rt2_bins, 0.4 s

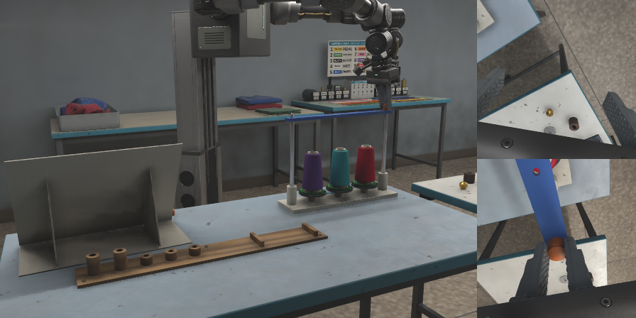R 580 24 316, 14 13 -98, -68 73 0, 18. L 573 263 323, 0 0 -100, 0 100 0, 110. Camera 649 -1589 485, -34 91 -22, 94 35 -2

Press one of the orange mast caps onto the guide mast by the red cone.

0 128 128 121 128 128 128 255 128 128 128 128 128 128 0
